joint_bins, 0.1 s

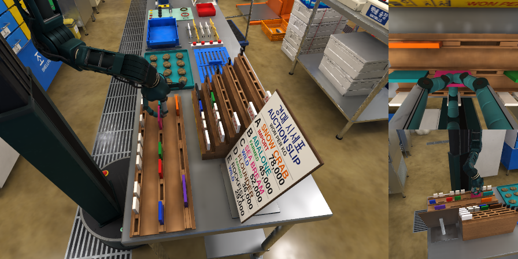R joints 51 -14 103 40 -88 91, 271 -122 868, 0 0 -100, -80 -60 0, 3, tips 0 -7 152, 6 4 152, -14 8 153. Torso joints 843. Base. Camera 115 -682 1411, 31 58 -75, 87 -49 -3

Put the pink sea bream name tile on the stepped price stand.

128 128 128 128 128 128 21 128 128 128 128 128 128 128 128 128 128 128 128 128
